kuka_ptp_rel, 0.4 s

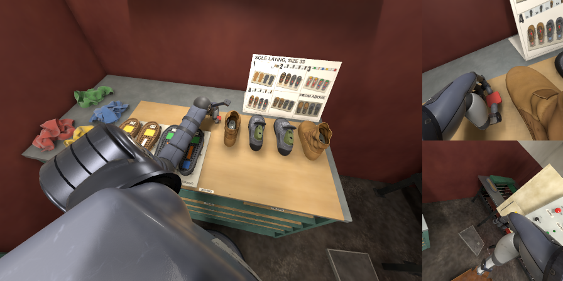R joints 69 91 -45 127 73 -91 58, 422 -421 364, 0 0 -100, 91 -42 0, 96, tips 15 -12 123, 21 106 124, 4 106 125, -13 107 122, -28 104 102. L joints 11 20 17 90 13 -66 30, 560 453 25, 18 -20 -96, -75 -66 0, 12, tips 18 -27 107, 18 -65 108, 6 -44 68, -10 -40 60, -21 -40 55. Torso joints 800. Base. Head 45 53. Camera 103 52 642, 42 42 -80, 70 -71 0

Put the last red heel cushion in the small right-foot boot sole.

L: PTP_REL {A1 0.53, A2 0.54, A3 0.21, A4 1.93, A5 0.30, A6 -2.58, A7 0.21}
L: GRIP(0.0)
L: SET_middle({middle_x 0.0, middle_y -0.5, middle_z -1.0})
L: SET_ring({ring_x 0.2, ring_y -1.3, ring_z -2.4})
L: SET_little({little_x -0.4, little_y -0.4, little_z -1.1})
